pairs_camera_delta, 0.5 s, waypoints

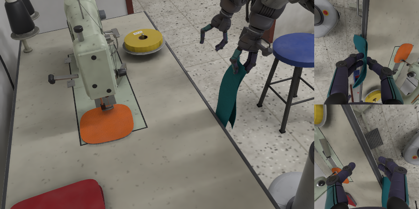R 160 -184 952, -33 70 64, 94 31 14, 39, tips 0 -25 96, 8 25 97, -8 25 97. L 198 -85 777, -26 80 54, -92 -5 -38, 1, tips 0 2 96, 8 -10 97, -8 -10 96. Camera 594, -10 -76 -64

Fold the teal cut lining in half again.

R: position x=+0 y=+0 z=+0 grip=+1 thumb thumb_x=+0 thumb_y=+0 thumb_z=+0 index index_x=+0 index_y=+0 index_z=+0 middle middle_x=+0 middle_y=+0 middle_z=+0 | L: position x=-24 y=+65 z=+43 rotation rx=-2.0 ry=-4.9 rz=+6.1 grip=-1 thumb thumb_x=+0 thumb_y=-12 thumb_z=-7 index index_x=+0 index_y=+9 index_z=-4 middle middle_x=+0 middle_y=+8 middle_z=-4
